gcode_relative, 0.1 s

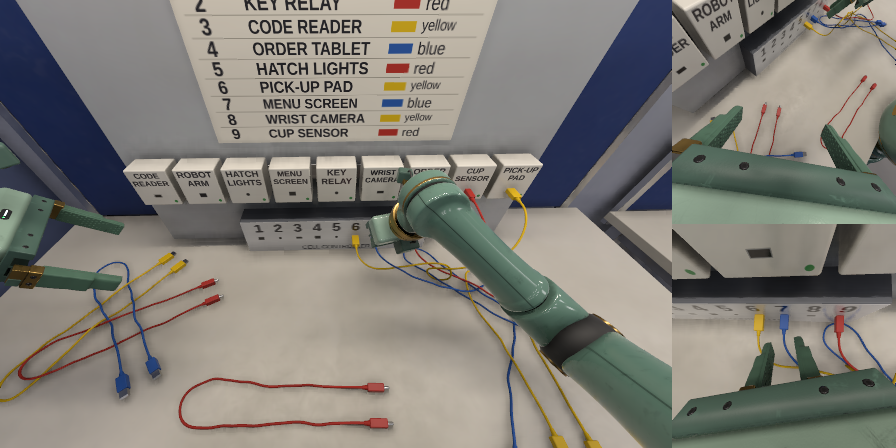R 529 -126 103, 49 11 -87, 22 -97 0, 29. L 425 316 215, 29 -57 -77, -89 -45 0, 110. Base. Head -3 44. Camera 170 -4 503, 72 -4 -70, -5 -100 0

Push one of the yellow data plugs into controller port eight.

T1 G91 G1 X-9.9 Y-3.4 Z4.3 A0.0 B0.1 C4.3 S29.0
